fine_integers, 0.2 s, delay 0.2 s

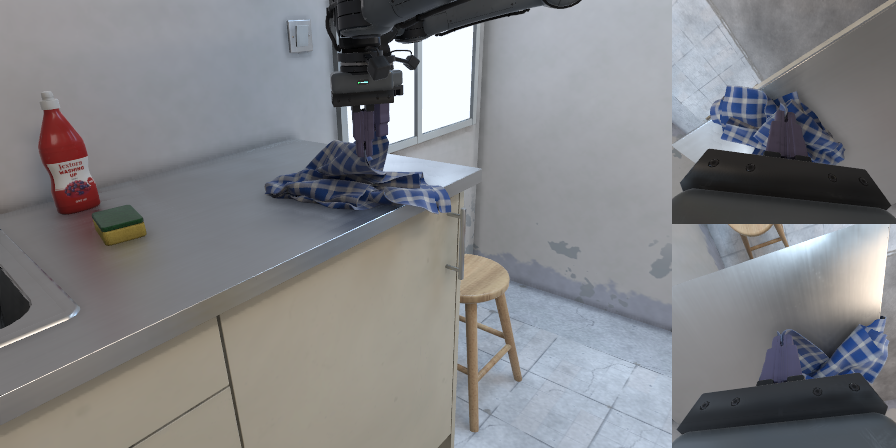R 372 -19 997, 0 0 -100, -99 12 0, 3. L 239 194 1019, 0 0 -100, 69 72 0, 2. Base. Camera -259 786 1203, 65 -66 -38, -73 -68 -7
37186,-1926,99722,-20867,23449,22,253,23904,19427,101879,-11658,-29130,-58,250,0,0,0

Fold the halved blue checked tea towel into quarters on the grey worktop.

38942,-3469,99953,-24213,20037,-58,0,20257,20594,101504,-11782,-29074,-57,93,0,19,0
